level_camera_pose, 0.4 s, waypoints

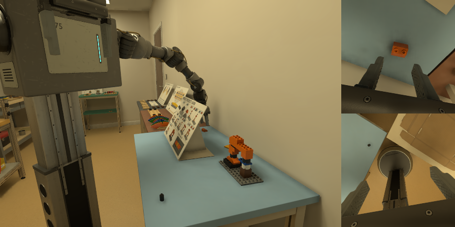R -184 -48 410, 0 100 0, -54 0 -84, 110. L 231 373 1257, 18 98 9, -45 0 89, 52. Camera 439, -1 23 97, 100 3 0
R454488353500600500446500416110 L558593564518598509455500589052

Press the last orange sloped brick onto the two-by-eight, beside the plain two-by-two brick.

L558604564519598510455500589052
